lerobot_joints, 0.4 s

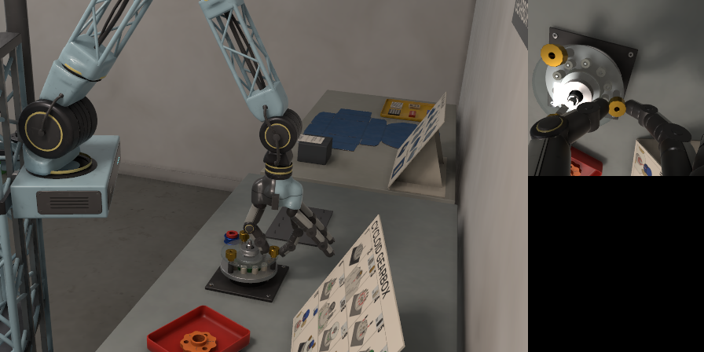R joints 19 26 0 125 0 28 -7, 548 -170 100, 0 0 -100, 98 -21 0, 19, tips 0 -21 175, 30 126 156, 0 21 180, -30 126 155. Torso joints 543. Camera 334 -1448 792, 13 92 -37, 99 -12 5
{"j1.pos": 19.4, "j2.pos": 26.3, "j3.pos": 0.1, "j4.pos": 125.3, "j5.pos": 0.0, "j6.pos": 28.5, "j7.pos": -6.9, "grip.pos": 12, "thumb_x.pos": 0.0, "thumb_y.pos": -20.9, "thumb_z.pos": 175.5, "index_x.pos": 30.3, "index_y.pos": 126.1, "index_z.pos": 155.6, "middle_x.pos": 0.0, "middle_y.pos": 21.1, "middle_z.pos": 179.6, "ring_x.pos": -30.3, "ring_y.pos": 125.9, "ring_z.pos": 155.5, "t1.pos": 543.1}

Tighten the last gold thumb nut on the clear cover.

{"j1.pos": 8.0, "j2.pos": 26.8, "j3.pos": -12.9, "j4.pos": 125.3, "j5.pos": 11.4, "j6.pos": 29.0, "j7.pos": 31.1, "grip.pos": 3, "thumb_x.pos": 0.0, "thumb_y.pos": -10.8, "thumb_z.pos": 171.9, "index_x.pos": 30.3, "index_y.pos": 125.6, "index_z.pos": 156.2, "middle_x.pos": 0.0, "middle_y.pos": 9.1, "middle_z.pos": 175.8, "ring_x.pos": -30.3, "ring_y.pos": 125.4, "ring_z.pos": 156.0, "t1.pos": 543.2}
